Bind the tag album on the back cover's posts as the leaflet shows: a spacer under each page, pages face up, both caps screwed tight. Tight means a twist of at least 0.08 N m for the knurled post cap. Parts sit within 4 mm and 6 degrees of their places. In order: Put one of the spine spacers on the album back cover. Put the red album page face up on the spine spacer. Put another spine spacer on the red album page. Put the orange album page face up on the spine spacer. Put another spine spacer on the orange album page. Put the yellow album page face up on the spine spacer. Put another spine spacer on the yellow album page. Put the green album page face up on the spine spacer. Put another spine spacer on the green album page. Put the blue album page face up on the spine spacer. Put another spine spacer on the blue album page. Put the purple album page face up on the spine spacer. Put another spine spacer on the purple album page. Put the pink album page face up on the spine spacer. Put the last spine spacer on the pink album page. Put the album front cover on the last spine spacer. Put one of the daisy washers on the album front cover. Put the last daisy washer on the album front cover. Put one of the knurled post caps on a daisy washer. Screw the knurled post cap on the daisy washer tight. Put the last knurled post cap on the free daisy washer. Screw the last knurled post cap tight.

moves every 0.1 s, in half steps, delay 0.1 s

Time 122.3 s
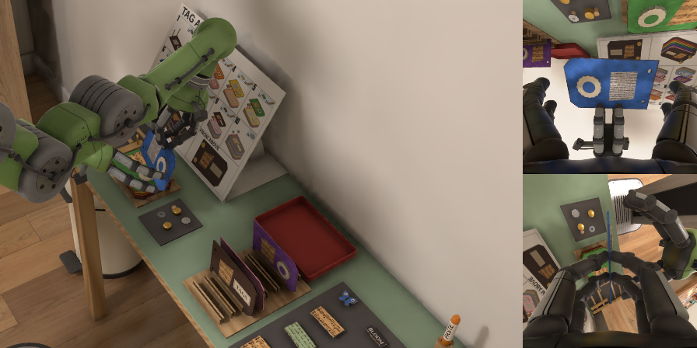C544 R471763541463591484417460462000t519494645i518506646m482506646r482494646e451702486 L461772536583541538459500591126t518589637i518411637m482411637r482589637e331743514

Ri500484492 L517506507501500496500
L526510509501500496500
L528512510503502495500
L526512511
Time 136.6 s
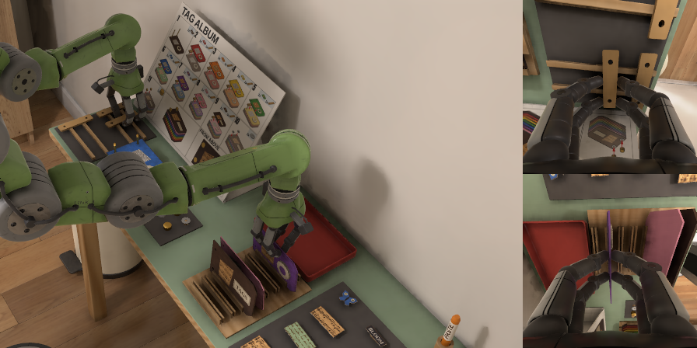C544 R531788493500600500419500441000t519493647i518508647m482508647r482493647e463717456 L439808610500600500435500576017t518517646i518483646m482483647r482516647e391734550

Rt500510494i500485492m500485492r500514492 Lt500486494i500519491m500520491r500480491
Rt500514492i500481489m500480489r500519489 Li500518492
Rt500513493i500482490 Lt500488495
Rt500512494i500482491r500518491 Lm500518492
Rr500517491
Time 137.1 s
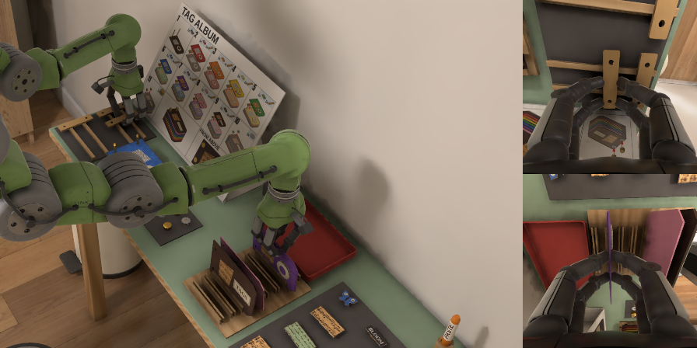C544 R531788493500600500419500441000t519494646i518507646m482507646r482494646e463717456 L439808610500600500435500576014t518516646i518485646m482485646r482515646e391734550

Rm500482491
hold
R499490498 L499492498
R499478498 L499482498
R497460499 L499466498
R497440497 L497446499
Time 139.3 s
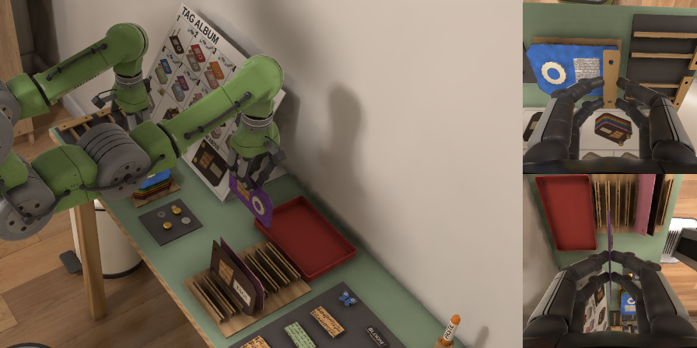C544 R516762513500600500419500441000t519494646i518507646m482507646r482494646e457710465 L447791575500600501441500581014t518516646i518485646m482485646r482515646e385739530

hold
L499502498
L499506498498500501500
L497508499
L498510501
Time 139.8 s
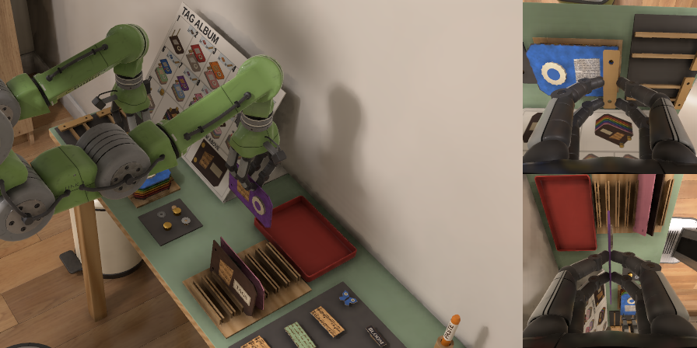C544 R516762513500600500419500441000t519494646i518507646m482507646r482494646e457710465 L448792575500600500441500581014t518516646i518485646m482485646r482515646e385739531

L500510500
L499508498
L497506499
L497508499
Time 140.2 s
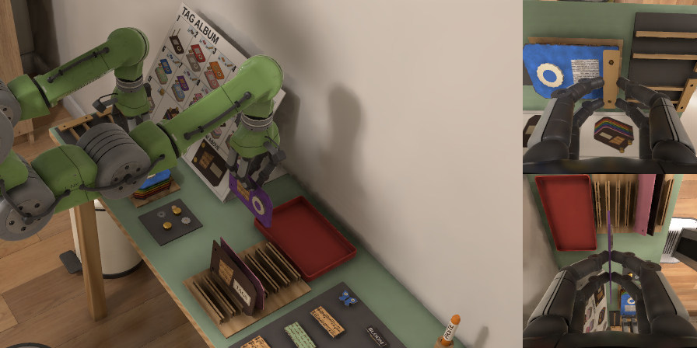C544 R516762513500600500419500441000t519494646i518507646m482507646r482494646e457710465 L447795576500600500441500581014t518516646i518485646m482485646r482515646e385740531

L499508498
L499508498
hold
hold
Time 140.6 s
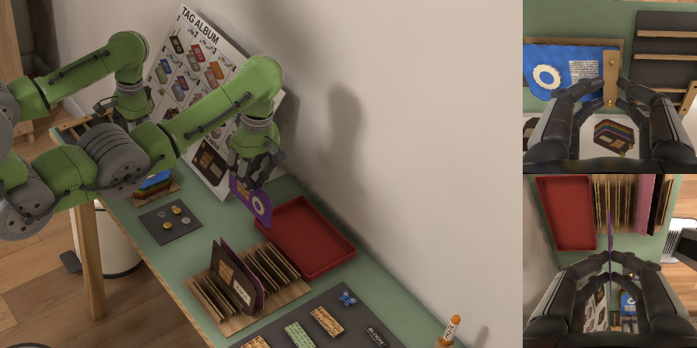C544 R516762513500600500419500441000t519494646i518507646m482507646r482494646e457710465 L448796575500600500441500581014t518516646i518485646m482485646r482515646e385740531

hold
L497506499
L497514499t500491496i500513495m500514494r500486494
Lt500497499i500504499m500505499r500495499
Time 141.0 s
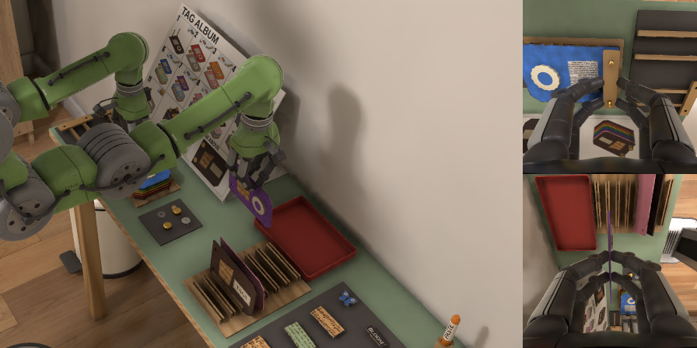C544 R516762513500600500419500441000t519494646i518507646m482507646r482494646e457710465 L447798575500600500441500581015t518516646i518485646m482485646r482516646e385740530

Lt500501500i500499500m500499500r500501500
Lt500501500i500499500m500499500r500501500
Lt500502500i500499500m500498500r500502500
Lt500502500i500498500m500498500r500502500
Lt500503500i500497500m500497500r500503500
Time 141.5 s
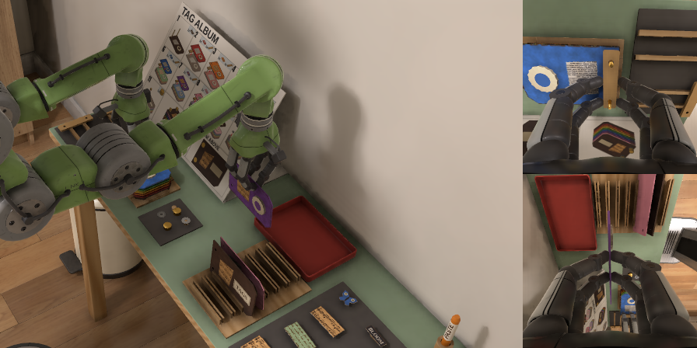C544 R516762513500600500419500441000t519494646i518507646m482507646r482494646e457710465 L447798575500600500441500581020t518518646i518483646m482482646r482518647e385740530

hold
Lt500501500i500498500m500497500
hold
Lm500499500
hold
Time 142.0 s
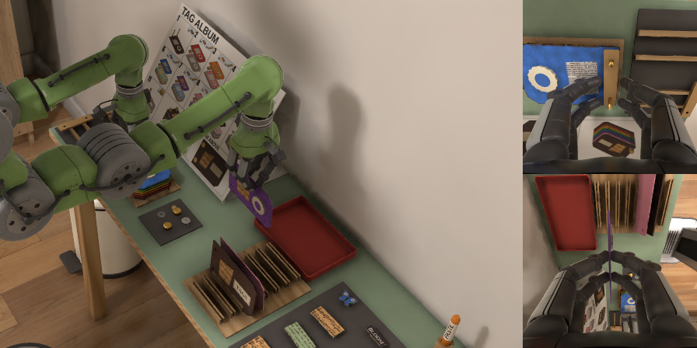C544 R516762513500600500419500441000t519494646i518507646m482507646r482494646e457710465 L447798575500600500441500581024t518520646i518480646m482479646r482520647e385740530

hold
L494488495503500495500t500505500i500494500m500495500r500506500
L491472490506500492500t500511500i500488500m500489500r500512500
L487454479510498486500t500517500i500483500m500484500r500517500
L488446468513500481500t500519500i500481500m500481500r500519500
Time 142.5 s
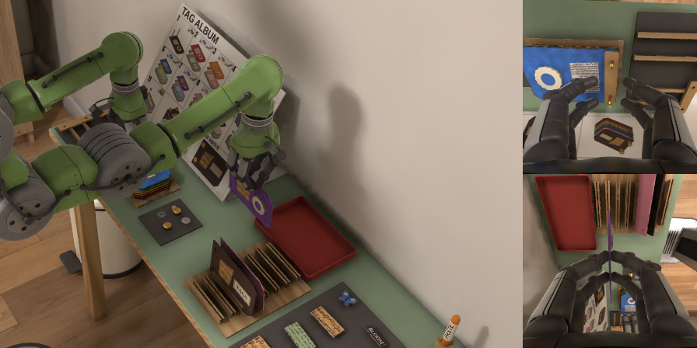C544 R516762513500600500419500441000t519494646i518507646m482507646r482494646e457710465 L446793574506600504440500580044t518531646i518470646m482470646r482530647e380742526

R489498504499502503500 L494460468514502477500t500519500i500481500m500480500r500519500
R478500511495504506500 L504478472515504474500t500518500i500481500m500480500r500519500
R465502522493506511500 L510484465518508469500t500517500i500481500m500481500r500519500
R449504531492508515500 L514482458518508469500t500516501i500481500m500481500r500519500
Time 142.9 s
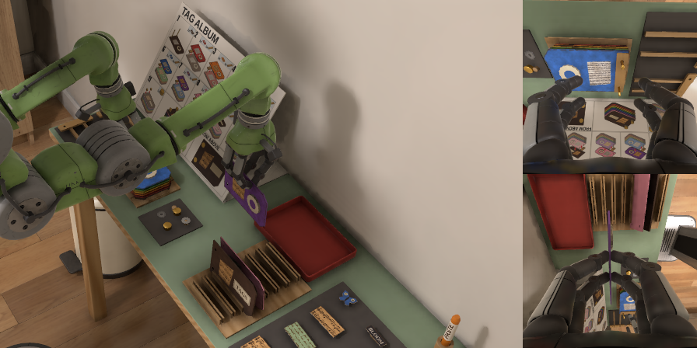C544 R512763516495600497418494443000t519494646i518507646m482507646r482494646e457708467 L447786567526595516443502582090t518554646i518447647m482447647r482553647e368745517

R435506540490510520500 L515480453517506467500t500518501i500481500m500481500r500519500
R423506543488512523500 L514480452517506467500t500515500i500481498m500482498r500518498
R422504546488514523500 L513478450519508467500t500516495i500482494m500482494r500517494
R427506542488514523500 L515478449519508467500t500517491i500483491m500483491r500517491
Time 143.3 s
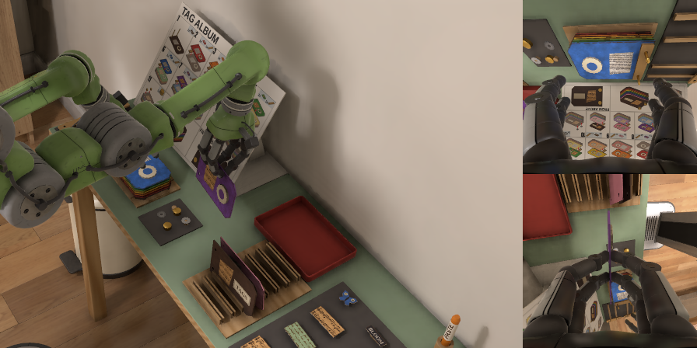C544 R494765526477597488415474453000t519494646i518507646m482507646r482494646e456704475 L452781556550582528449503586126t518577645i518421644m482422644r482578644e353745510

R442506535488512523500 L516480451517508467500i500487492m500487492r500513492
R453504530488512523500 L517482453517508467500t500508495
R451500530492510515500 L517482453519506467500t500504497
R446496534498504507500 L516482451519506467500i500499499
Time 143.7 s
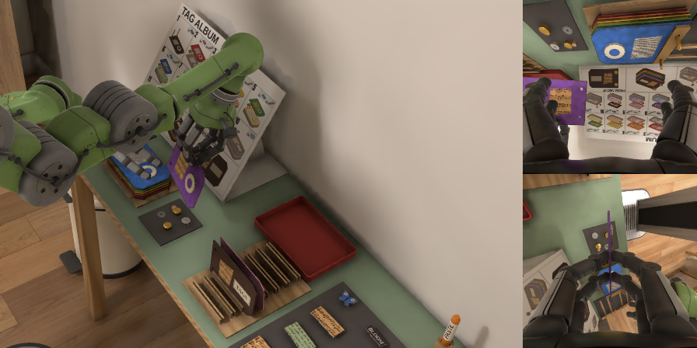C544 R483765532464592483416460462000t519494646i518507646m482507646r482494646e457700483 L456777547567566534453502588126t518588638i518411638m482412638r482588638e339744508

R442492535 L514480452517508467500
R445490532 L513482454518508469500
R459490523500500500500 L513486460515506474500
R476492516 L509490470509504481500
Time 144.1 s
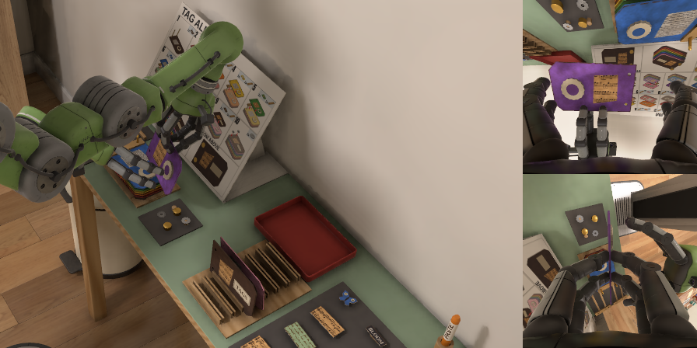C544 R472764540463591483417459463000t519494646i518507646m482507646r482494646e452701486 L460772538581545538458500591126t518589637i518411637m482411637r482589638e332743513

R490496507 L507496483505504488500
hold
L499498498500500500500
hold
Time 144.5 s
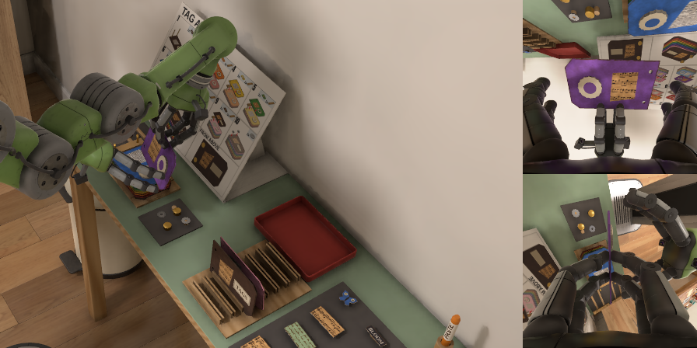C544 R471764541463591483417459463000t519494646i518507646m482507646r482494646e452701487 L461771536584541537459500591126t518589637i518411637m482411637r482589638e331743514

hold
L507502502499502498500
L519506507501502497500
L526510511501502496500
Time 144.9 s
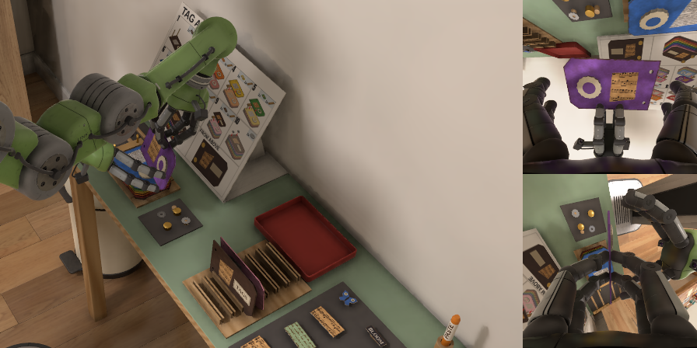C544 R471763541463591483417459463000t519494646i518507646m482507646r482494646e452701487 L463772537584540537460501592126t518589637i518411637m482411637r482589638e333743513

L529512512
L526510511
L521508506
hold
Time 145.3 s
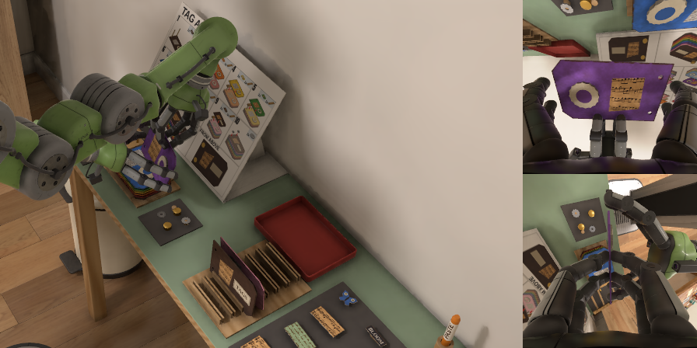C544 R471763541463591483417459463000t519494646i518507646m482507646r482494646e452701487 L469774540585538536461501592126t518589637i518411637m482411637r482589638e339745512

L502500499502500499500
L499498498t500497502i500503502m500503502r500495503
Lt500491506i500508506m500509506r500490506
Lt500488508i500512508m500512508r500487508
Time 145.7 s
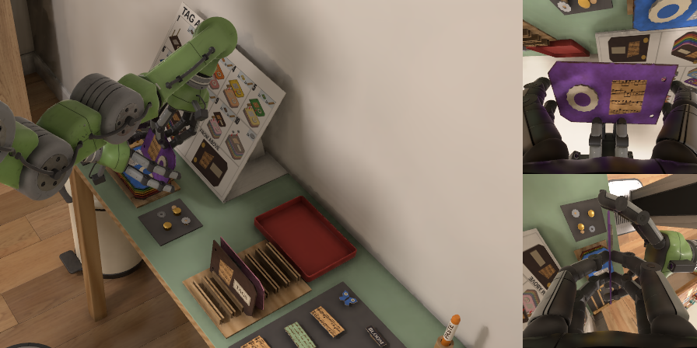C544 R471763541463591483417459463000t519494646i518507646m482506646r482494646e452701487 L469775540585538536461501592126t518584641i518415640m482415640r482584640e339745512

Lt500494504i500506504m500506504r500495503
Lt500501499i500503501m500504501r500495502
Lt500499499i500506501m500507502r500492502
Lr500492503
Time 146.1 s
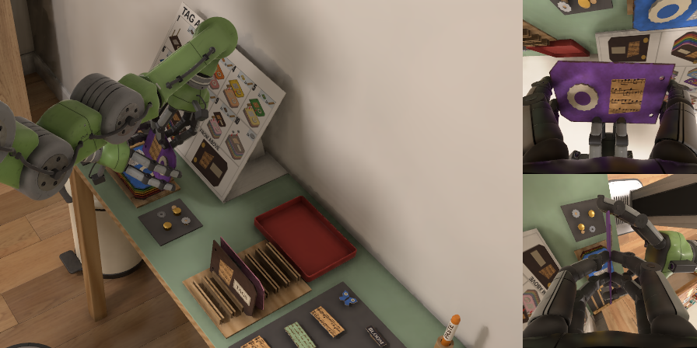C544 R471763541463591483417459463000t519494646i518507646m482506646r482494646e452701487 L469774540585538536461501592126t518583641i518417641m482417641r482583641e339745512

Lt500497501i500505502
hold
Lr500492504
hold
Rt500509496i500486493m500486493r500513494
Rt500503499i500495498m500495498r500504498
Rt500499500i500501500m500501500r500499500
Rt500499500i500501500m500501500r500499500
Rt500498500i500502500m500502500r500499500
Rt500498500i500502500m500502500r500498500
hold
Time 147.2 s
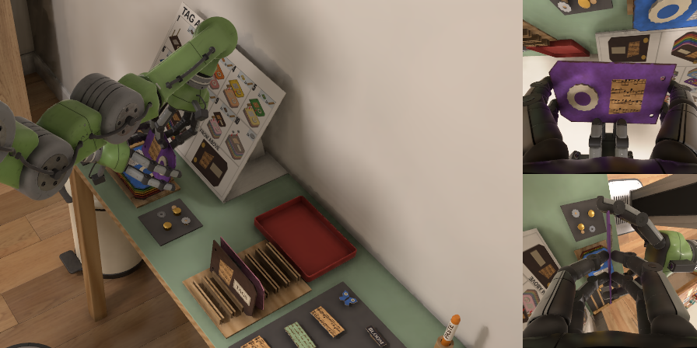C544 R471763541463591483417459463003t519491646i518510646m482509646r482491646e452701487 L469775540585538536461501592126t518583641i518417641m482417641r482583641e339745512

hold
R499496498 Lm500505502
R504486499t500499500i500501500m500501500r500499500
R510476499t500498500m500502500r500498500
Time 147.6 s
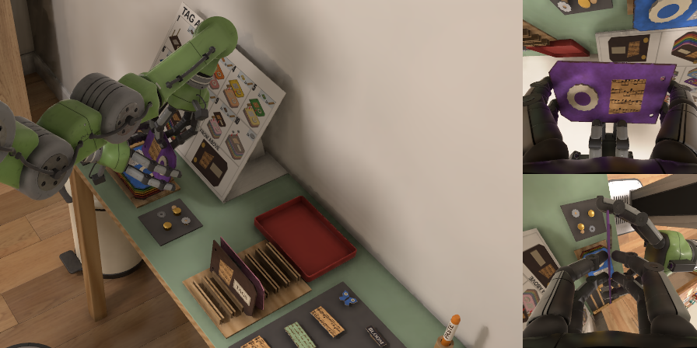C544 R471762541463591483417459463004t519490646i518510646m482510646r482490646e452700487 L469774540585538536461501592126t518582641i518417641m482417641r482583641e339745512

R520476485503498497500i500501500
R531482467505496494500 L497500499498500501500
R541498443505494490500i500501500 L494502502495498506500
R548510426507494487500 L494502506494498514500
